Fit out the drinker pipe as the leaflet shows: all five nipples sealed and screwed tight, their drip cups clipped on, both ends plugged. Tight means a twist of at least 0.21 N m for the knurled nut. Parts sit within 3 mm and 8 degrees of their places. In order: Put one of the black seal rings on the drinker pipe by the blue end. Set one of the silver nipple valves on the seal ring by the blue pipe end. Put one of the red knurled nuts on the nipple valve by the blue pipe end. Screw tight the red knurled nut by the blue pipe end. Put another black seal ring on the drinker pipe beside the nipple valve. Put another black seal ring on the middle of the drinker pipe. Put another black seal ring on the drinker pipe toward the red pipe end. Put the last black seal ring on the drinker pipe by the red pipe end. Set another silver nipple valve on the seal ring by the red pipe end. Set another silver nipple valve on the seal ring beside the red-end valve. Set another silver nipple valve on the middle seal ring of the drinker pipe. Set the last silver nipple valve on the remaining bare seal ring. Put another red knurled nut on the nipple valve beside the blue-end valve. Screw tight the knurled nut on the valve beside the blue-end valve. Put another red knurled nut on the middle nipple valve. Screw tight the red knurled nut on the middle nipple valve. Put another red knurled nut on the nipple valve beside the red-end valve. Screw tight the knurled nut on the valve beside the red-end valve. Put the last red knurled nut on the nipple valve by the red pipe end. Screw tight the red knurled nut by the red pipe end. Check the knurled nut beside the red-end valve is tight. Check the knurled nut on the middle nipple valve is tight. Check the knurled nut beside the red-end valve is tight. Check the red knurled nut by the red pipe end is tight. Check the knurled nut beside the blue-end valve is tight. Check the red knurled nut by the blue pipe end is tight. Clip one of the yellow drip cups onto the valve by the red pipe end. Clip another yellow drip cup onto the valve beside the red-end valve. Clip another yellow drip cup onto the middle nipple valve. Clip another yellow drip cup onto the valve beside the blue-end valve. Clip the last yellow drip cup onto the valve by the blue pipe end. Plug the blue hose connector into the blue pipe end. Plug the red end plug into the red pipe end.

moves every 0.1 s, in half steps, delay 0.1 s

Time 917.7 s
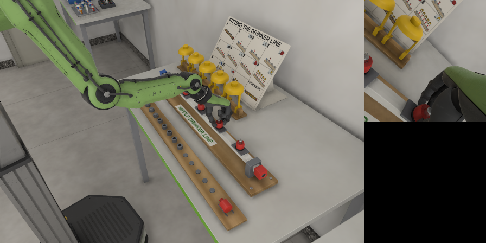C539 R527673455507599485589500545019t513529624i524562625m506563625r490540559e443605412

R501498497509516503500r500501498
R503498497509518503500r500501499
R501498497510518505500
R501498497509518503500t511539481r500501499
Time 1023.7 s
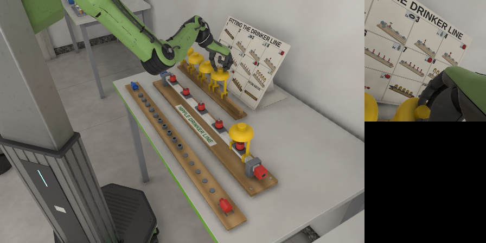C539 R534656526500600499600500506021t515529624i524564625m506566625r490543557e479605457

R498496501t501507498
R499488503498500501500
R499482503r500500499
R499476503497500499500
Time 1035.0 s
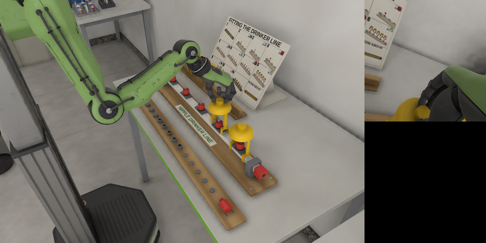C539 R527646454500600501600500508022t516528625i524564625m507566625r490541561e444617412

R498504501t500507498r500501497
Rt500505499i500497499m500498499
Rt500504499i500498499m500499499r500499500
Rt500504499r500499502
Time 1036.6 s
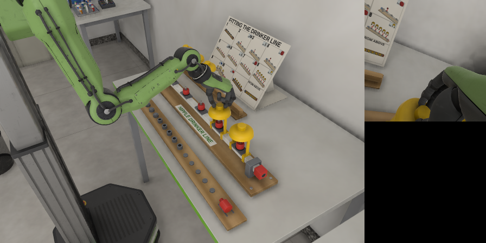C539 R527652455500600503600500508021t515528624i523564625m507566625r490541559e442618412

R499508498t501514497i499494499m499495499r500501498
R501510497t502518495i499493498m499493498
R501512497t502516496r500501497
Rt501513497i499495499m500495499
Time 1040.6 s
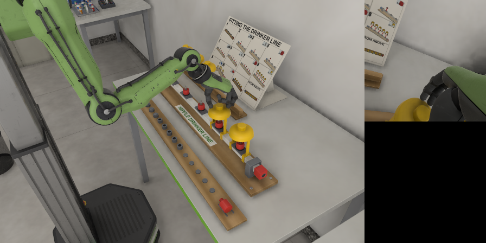C539 R527652454500600503600500508044t515517624i524576625m506576625r490540566e442618412

R500466500
R500464500496500501500
R500468500
R500474500
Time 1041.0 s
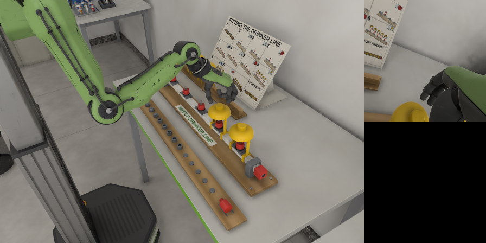C539 R527646454500600501600500508044t515517624i524576625m506576625r490540566e444617412

R498486501
hold
hold
hold
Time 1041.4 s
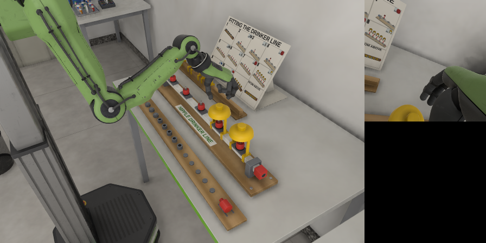C539 R527643454500600500600500508044t515517624i524576625m506576625r490540566e445617413

B500500503
B500500510
R500500500 B500500522
B500500534
R501500502 B500500545
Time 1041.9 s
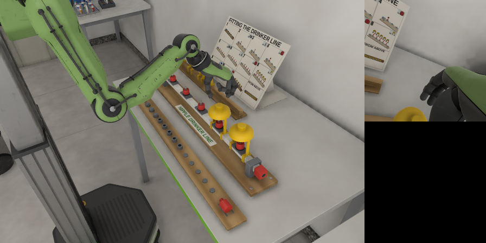C539 R527643458500600500599500510044t515517624i524576625m506576625r490540566e446617414

B500500555
B500500563
R499500503 B500500571
B500500577
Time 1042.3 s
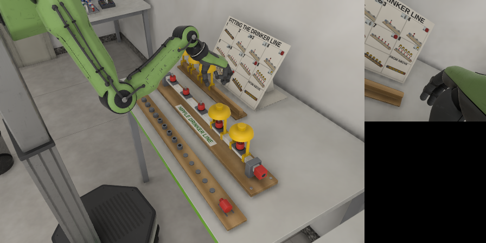C539 R525643480500600500597500525044t515517624i524576625m506576625r490540566e451617424

B500500581
R501498502 B500500583
B500500583
B500500583
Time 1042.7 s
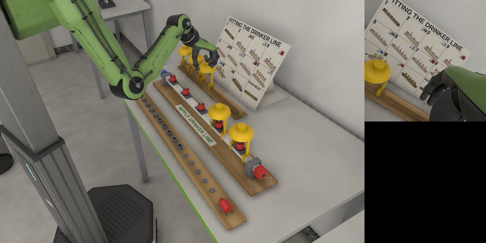C539 R515643511500600500589500546044t515517624i524576625m506576625r490540566e456617441

B500500580
B500500575
B500500569
R499500498 B500500562
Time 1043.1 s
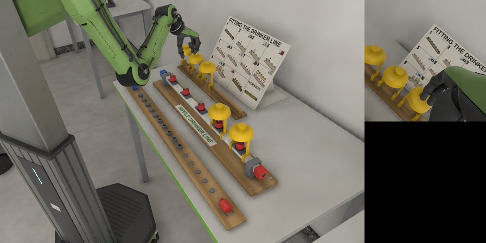C539 R498643540499600500576500565044t515517624i524576625m506576625r490540566e457617458

B500500554
B500500543
B500500532
B500500520
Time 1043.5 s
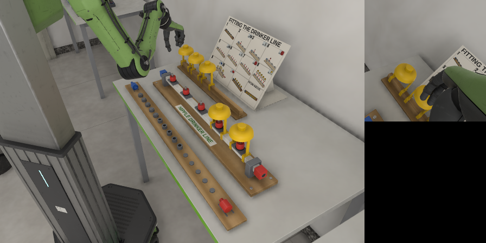C539 R483643557500600500565500576044t515517624i524576625m506576625r490540566e455617470

R501500497
hold
hold
hold
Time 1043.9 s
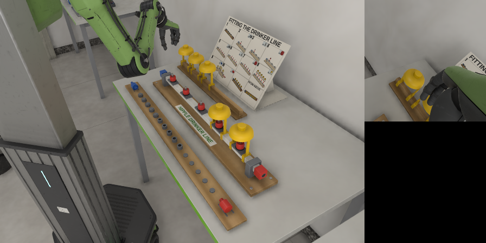C539 R480643561500600500562500579044t515517624i524576625m506576625r490540566e455617472

hold
hold
R513502496500506500500
R531504491500512500500
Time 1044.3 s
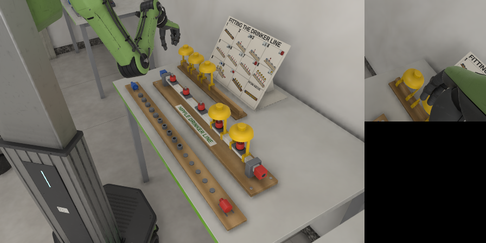C539 R480643561500600500562500578044t515517624i524576625m506576625r490540566e455617472

R546508488500518500500
R555512487500522500500
R564512484500526500500
R571512480500530500500
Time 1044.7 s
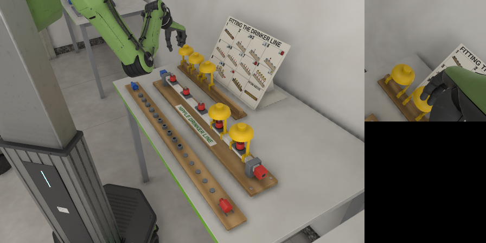C539 R488644558500600500571500571044t515517624i524576625m506576625r490540566e460615470

R577512478500532500500
R578512480500532500500
R580514482500532500500
R578516482500530500500
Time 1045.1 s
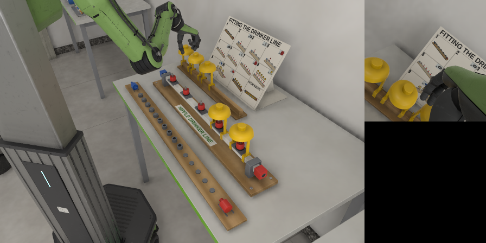C539 R502647555499600500584501554044t515517624i524576625m506576625r490540566e468612470

R570520483500526500500
R560522484500522500500
R544524486
R529526491
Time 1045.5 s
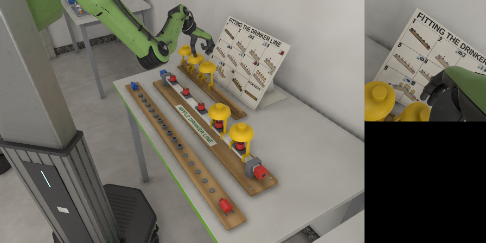C539 R516651552499600500593501537044t515517624i524576625m506576625r490540566e473608471

R515526495
R508520498500498500500
hold
hold
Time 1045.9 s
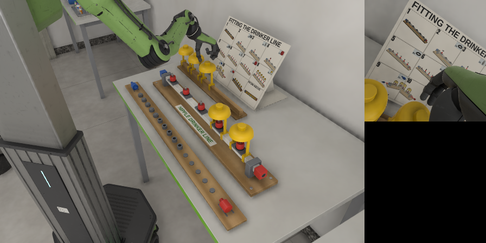C539 R521656551499600500594501535044t515517624i524576625m506576625r490540566e474608471

hold
R501504497
R503508495
R504510492
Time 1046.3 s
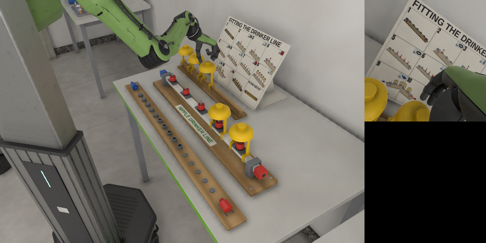C539 R521657550499600500593501536044t515517624i524576625m506576625r490540566e474608471

R502510493
R501512496500498500500
R499510498
R500506500
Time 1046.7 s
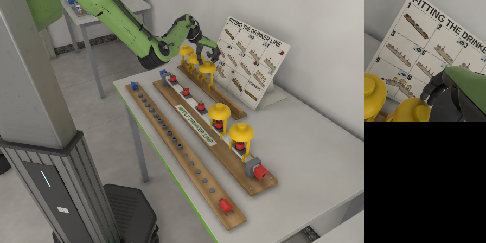C539 R521660549499600500593501536044t515517624i524576625m506576625r490540566e474608470

hold
hold
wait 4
R499498503
hold
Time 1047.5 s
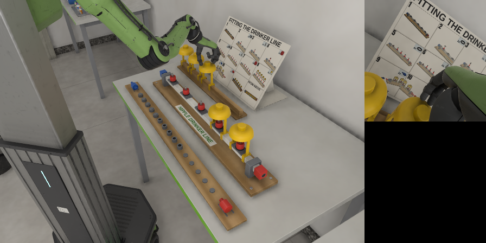C539 R521660549499600500593501536044t515517624i524576625m506576625r490540566e474608470

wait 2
Rt500505500i500495500m500495500
hold
Rt500505500i500495500m500495500
Rt500504500i500495500m500495500
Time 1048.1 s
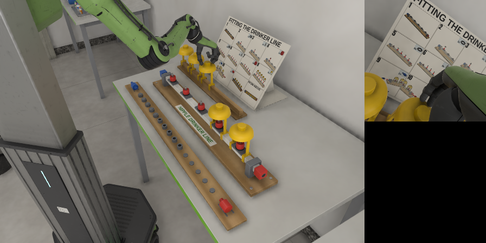C539 R521660549499600500593501536037t515521624i524573625m506572625r490540566e474608470

Rt500504500i500495500m500495500
Rt500504500i500495500m500495500
Rt500504500i500495500m500495500
Rt500505500i500495500m500495500
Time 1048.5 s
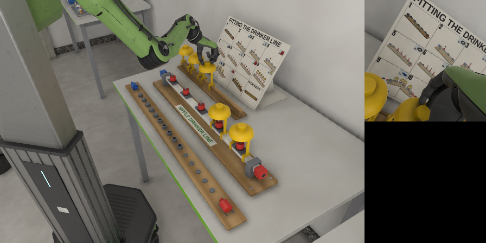C539 R521660549499600500593501536026t515525624i524567625m506566625r490540566e474608470

Rt499500500i500495500m500501500
Ri499495500m500501500
Rt500506499i499499500m500497499
Rt501513497i499498498m500494498r500500498
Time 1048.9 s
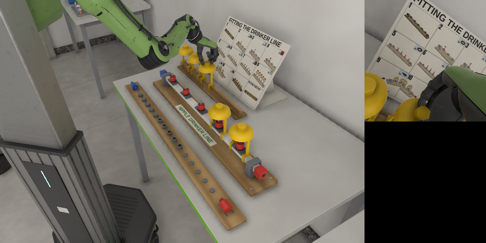C539 R521660549499600500593501536023t515525625i524562626m506565625r490540566e474608470

Rt502511498i499498499r500500497
Rt501511497i499496498
Ri499495498m500494498r500500497
Rt501511497r500500497
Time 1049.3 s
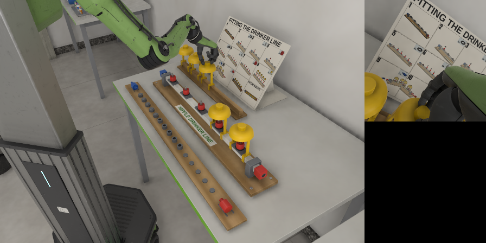C539 R521660549499600500593501536021t515528625i523563625m507564625r490541563e474608470

R500500500
R500496500t501512497r500501497
R500490500m499493498
R499482503499500498500i500494499r500501497
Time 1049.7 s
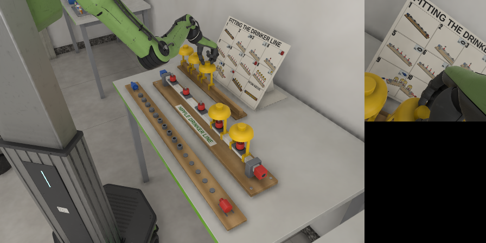C539 R521660549499600500593501536021t516528624i523563625m507564625r490541560e474608470

R499478503
R497472505497500499500t500513497i499494499r500501498
R497470505496500499500m500493497
R499466503497502499500r500501499
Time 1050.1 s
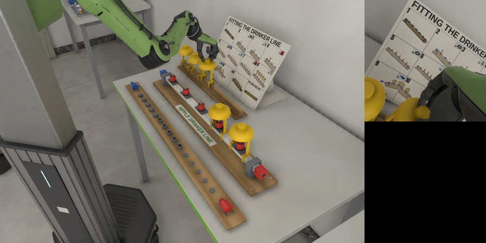C539 R521656550500600499593500536020t515528624i524562625m506564626r490542556e474608470

R497462499497506499500i499494498
R499456498500510500500t501514496
R501454497500514500500
R503450497503518501500t501515496m500493497
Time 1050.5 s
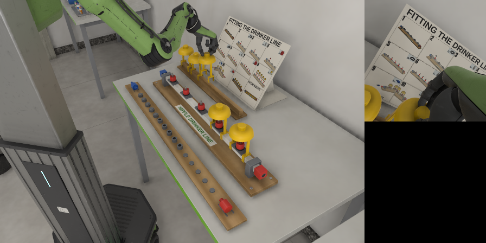C539 R521648550501600498594500533020t515528625i524562625m506564625r490543556e476606472

R504448499503520501500m500492497
R504442499503520501500
R501438497503522501500
R495436497501518502500
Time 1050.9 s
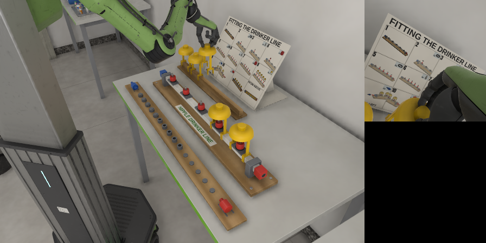C539 R522637550500600500598500520020t515528624i524562625m506564625r490543556e479604474

R485432500501512502500
R469442501500500500500
R449462505500486500500
R437484505498474501500
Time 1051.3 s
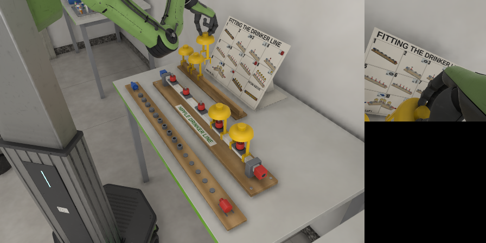C539 R519624550499600501599501512020t515528624i524562625m506564625r490543556e481601478

R435494505498472501500
R437498507500472500500
R440500508500470500500
R440502508500470500500
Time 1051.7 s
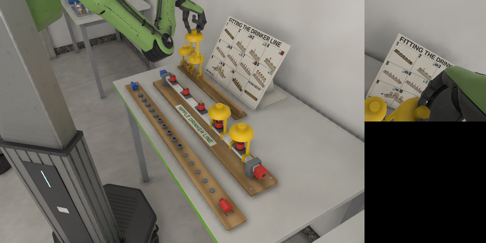C539 R506622550499600500595501530020t515528624i524562625m506564625r490543556e476605476

R440500508500470500500
R442500508500472500500
R444500509500472500500
R446502508500474500500
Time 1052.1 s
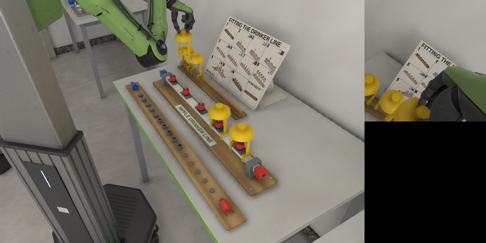C539 R495622552500600500587500549020t515528624i524562625m506564625r490543556e470609475

R448500508501476502500
R450500507501478502500
R452500506500478500500
R455500503500478500500
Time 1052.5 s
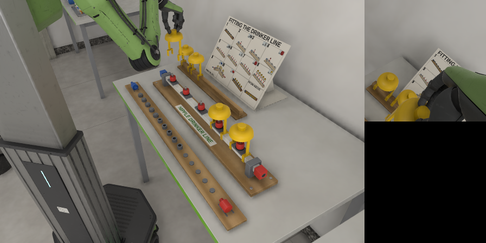C539 R484622553499600500577500564020t515528624i524562625m506564625r490543556e464613475

R459502502500480500500
R465502502500484500500
R468500504500486500500
R470500505500486500500
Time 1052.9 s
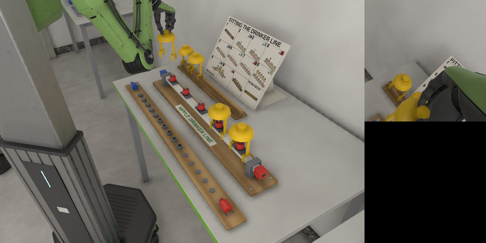C539 R476622553500600500567500574020t515528624i524562625m506564625r490543556e458615475

R472500504500488500500
R476498503500488500500
R480498504500490500500
R486500502
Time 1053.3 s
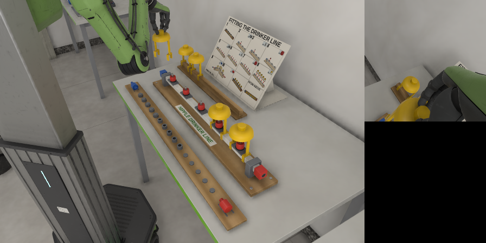C539 R471622554500600500560500580020t515528624i524562625m506564625r490543556e454617475

R492500502501498502500
hold
hold
hold
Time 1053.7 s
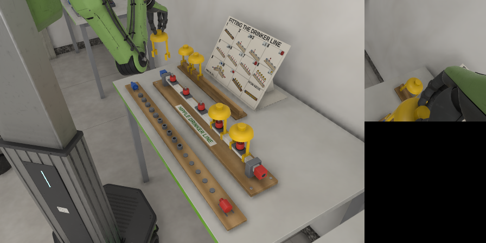C539 R469622555499600500558500581020t515528624i524562625m506564625r490543556e452617476

B500500497
B500500488
B500500474
R501500497 B500500459
R501500497500500500500 B500500446
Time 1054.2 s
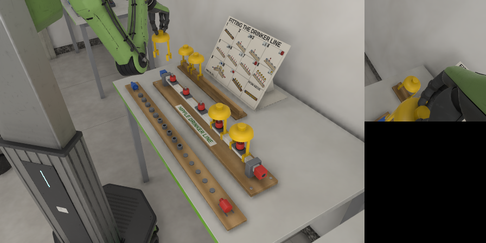C539 R472622552499600500561500579020t515528624i524562625m506564625r490543556e453617474

R501500497 B500500435
R501500497 B500500428
B500500423
B500500421
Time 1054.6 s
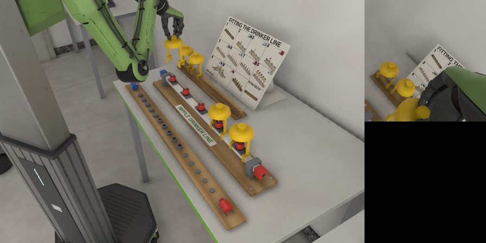C539 R488622534499600500574500568020t515528624i524562625m506564625r490543556e456617461

B500500421
B500500425
B500500431
B500500440
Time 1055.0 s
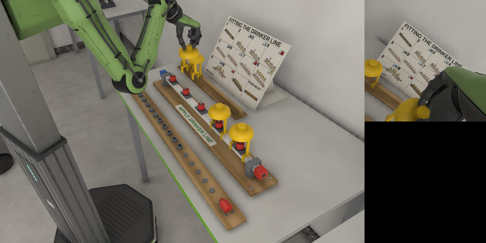C539 R503622509499600501587500550020t515528624i524562625m506564625r490543556e456617444

B500500451
B500500464
R499498503 B500500478
B500500491
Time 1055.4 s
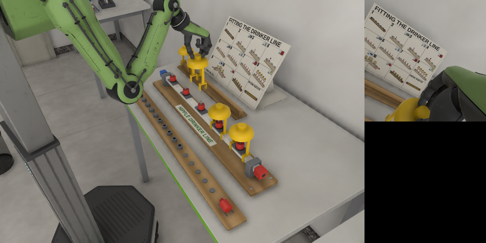C539 R510622490500600501593500536020t515528624i524562625m506564625r490543556e453617434

hold
R501500502
hold
hold
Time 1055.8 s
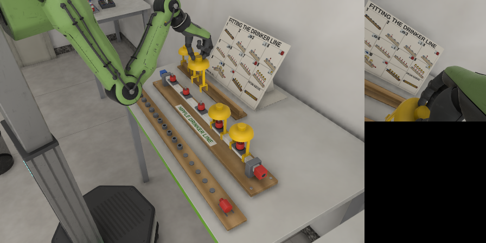C539 R511622489499600501594500535020t515528624i524562625m506564625r490543556e453617433

R500512492497500499500
R502526485495498497500
R502540480495496497500
R502546480495496497500
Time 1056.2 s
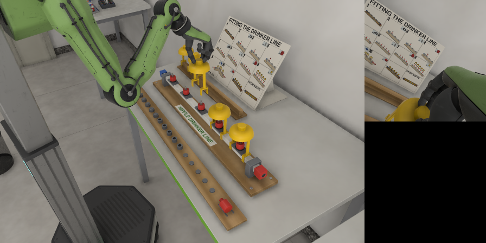C539 R511625487500600499593500536020t515528624i524562625m506564625r490543556e452617430

R501554483495496497500
R501556489497496499500t500514496
R501550496
R500542500502498499500
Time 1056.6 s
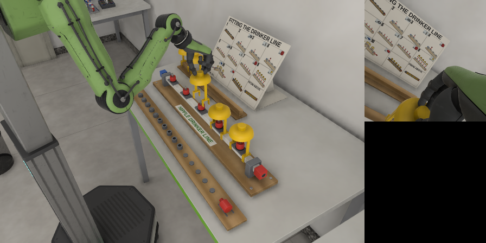C539 R511636484501600496592500539020t515528624i524562625m506564625r490543556e448618424

R498532501
R498524501502500499500
R500516500
R502512499
